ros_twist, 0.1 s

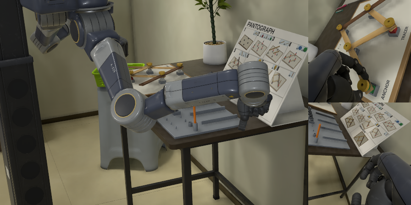R 359 -522 134, 6 30 -95, 70 67 26, 16, tips 18 25 107, 17 68 108, 6 43 74, -10 40 66, -22 39 60. L 438 522 68, 3 -1 -100, -68 73 -3, 1, tips 2 -36 124, 27 -60 125, 6 -45 69, -10 -42 62, -21 -41 56. Base. Camera -366 -1539 629, 40 86 -33, 90 -44 -6

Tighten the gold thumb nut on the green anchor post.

right_twist: {linear: {x: 0.000, y: 0.000, z: 0.000}, angular: {x: 0.00, y: 0.00, z: 0.00}}
right_gripper: {position: 0.016}
right_thumb: {thumb_x: 0.000, thumb_y: 0.000, thumb_z: 0.000}
right_index: {index_x: 0.000, index_y: 0.000, index_z: 0.000}
right_middle: {middle_x: 0.000, middle_y: 0.000, middle_z: 0.000}
right_ring: {ring_x: 0.000, ring_y: 0.000, ring_z: 0.000}
right_little: {little_x: 0.000, little_y: 0.000, little_z: 0.000}
left_twist: {linear: {x: 0.000, y: 0.000, z: 0.000}, angular: {x: 0.00, y: 0.00, z: 0.00}}
left_gripper: {position: 0.001}
left_thumb: {thumb_x: -0.023, thumb_y: 0.014, thumb_z: -0.001}
left_index: {index_x: 0.029, index_y: -0.026, index_z: -0.010}
left_middle: {middle_x: 0.000, middle_y: 0.000, middle_z: 0.000}
left_ring: {ring_x: 0.000, ring_y: 0.000, ring_z: 0.000}
left_little: {little_x: 0.000, little_y: 0.000, little_z: 0.000}
cmd_vel: {linear: {x: 0.000, y: 0.000}, angular: {z: 0.00}}
